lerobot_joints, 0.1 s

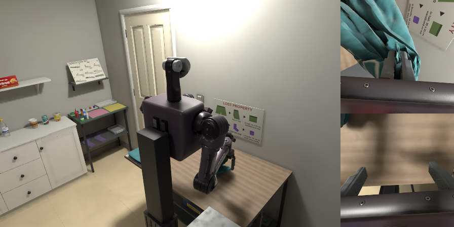R joints -12 -4 -14 118 -23 -109 34, 361 -103 231, 0 0 -100, 0 -100 0, 110. L joints 49 47 -50 126 -67 -48 41, 514 80 422, 69 -29 -66, 70 1 72, 9. Torso joints 945. Base. Camera -675 -740 1100, 63 67 -39, 71 -70 -7
{"right_j1.pos": -12.1, "right_j2.pos": -4.4, "right_j3.pos": -14.0, "right_j4.pos": 118.3, "right_j5.pos": -22.7, "right_j6.pos": -108.9, "right_j7.pos": 34.4, "right_grip.pos": 100, "left_j1.pos": 49.4, "left_j2.pos": 46.6, "left_j3.pos": -50.1, "left_j4.pos": 126.5, "left_j5.pos": -67.3, "left_j6.pos": -48.4, "left_j7.pos": 41.1, "left_grip.pos": 8, "t1.pos": 945.4, "forward.pos": 0.0, "left.pos": 0.0, "turn_left.pos": 0.0}

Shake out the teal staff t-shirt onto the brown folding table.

{"right_j1.pos": -12.1, "right_j2.pos": -4.4, "right_j3.pos": -14.0, "right_j4.pos": 118.3, "right_j5.pos": -22.7, "right_j6.pos": -108.9, "right_j7.pos": 34.4, "right_grip.pos": 100, "left_j1.pos": 51.9, "left_j2.pos": 48.9, "left_j3.pos": -47.7, "left_j4.pos": 128.0, "left_j5.pos": -64.5, "left_j6.pos": -45.4, "left_j7.pos": 32.4, "left_grip.pos": 5, "t1.pos": 945.4, "forward.pos": 0.0, "left.pos": 0.0, "turn_left.pos": 0.0}
